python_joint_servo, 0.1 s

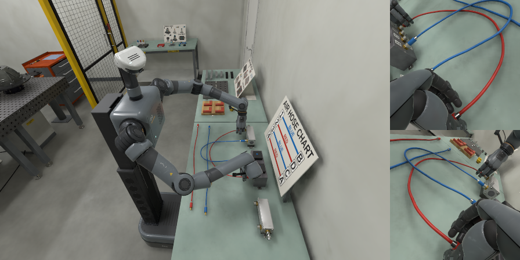R joints 43 26 -40 69 79 -71 -64, 598 -65 55, 0 0 -100, -4 100 0, 20, tips 17 29 124, 25 65 124, 6 65 125, -13 40 67. L joints 51 55 -63 63 99 -69 -81, 594 365 54, 0 31 -95, 2 95 31, 20, tips 17 -28 124, 25 -65 125, 6 -65 124, -13 -40 67. Torso joints 789. Base. Camera 458 -773 1012, -13 76 -64, 99 11 -8
right.servo_j([0.748, 0.445, -0.705, 1.199, 1.377, -1.234, -1.109])
right.gripper.move(0.020)
right.move_thumb(0.017, 0.029, 0.124)
right.move_index(0.025, 0.065, 0.124)
right.move_middle(0.006, 0.065, 0.125)
right.move_ring(-0.013, 0.040, 0.067)
left.servo_j([0.897, 0.957, -1.099, 1.099, 1.736, -1.200, -1.418])
left.gripper.move(0.020)
left.move_thumb(0.017, -0.028, 0.124)
left.move_index(0.025, -0.065, 0.125)
left.move_middle(0.006, -0.065, 0.124)
left.move_ring(-0.013, -0.040, 0.067)
torso.move(0.789)
base.move(0.000, 0.000, 0.000)

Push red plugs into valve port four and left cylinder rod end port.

right.servo_j([0.745, 0.447, -0.705, 1.205, 1.375, -1.231, -1.103])
right.gripper.move(0.014)
right.move_thumb(0.017, 0.034, 0.124)
right.move_index(0.025, 0.061, 0.124)
right.move_middle(0.006, 0.060, 0.125)
left.servo_j([0.895, 0.959, -1.098, 1.102, 1.737, -1.200, -1.417])
left.gripper.move(0.014)
left.move_thumb(0.017, -0.033, 0.124)
left.move_index(0.024, -0.060, 0.125)
left.move_middle(0.006, -0.061, 0.124)
